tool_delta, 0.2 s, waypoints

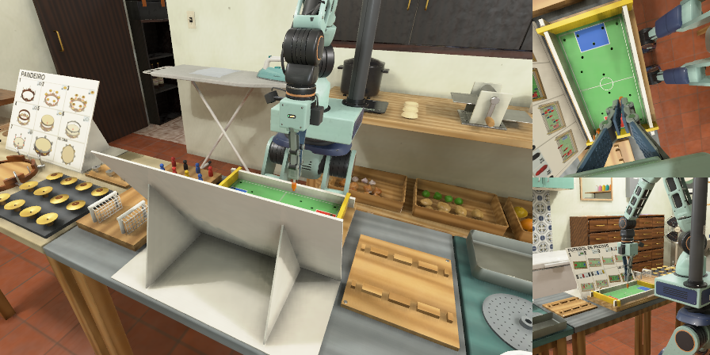R 75 349 632, 0 100 0, 43 0 90, 4. Base. Camera 1296, 1 50 86, 100 -1 0

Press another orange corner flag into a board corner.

R459516499500499500496 B500500500
